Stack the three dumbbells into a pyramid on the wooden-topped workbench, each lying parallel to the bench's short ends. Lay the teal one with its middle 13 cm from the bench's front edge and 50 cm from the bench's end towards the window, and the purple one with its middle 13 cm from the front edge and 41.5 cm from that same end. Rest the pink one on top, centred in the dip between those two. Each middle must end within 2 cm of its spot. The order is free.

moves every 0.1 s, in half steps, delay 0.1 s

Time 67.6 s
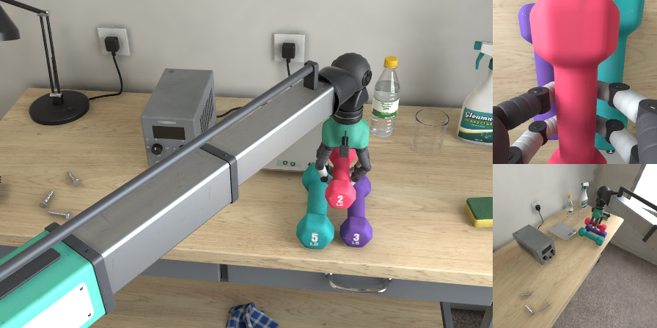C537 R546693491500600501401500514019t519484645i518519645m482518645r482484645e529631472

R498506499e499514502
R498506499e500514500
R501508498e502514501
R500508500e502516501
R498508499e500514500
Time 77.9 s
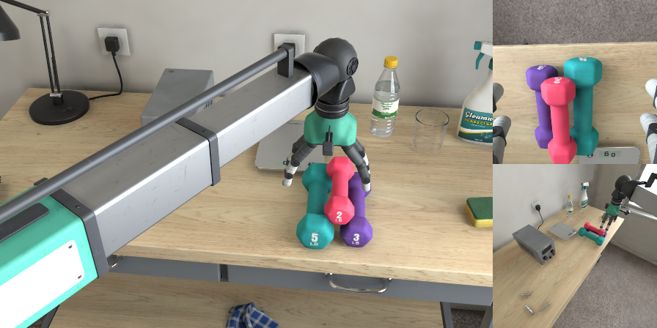C537 R534674468500600501401500514127t518426646i518574646m482574646r482426647e517612450

hold
hold
hold
hold
hold
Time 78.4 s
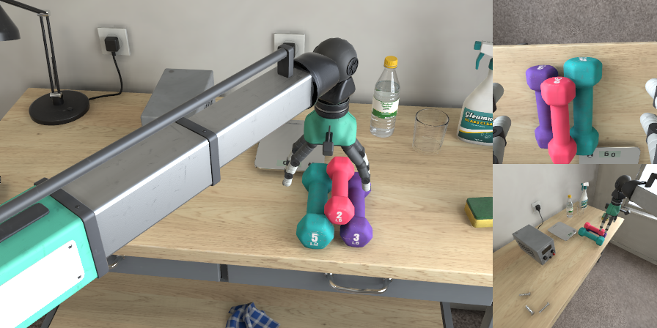C537 R534674468500600501401500514127t518426646i518574646m482574646r482426647e517612450

done
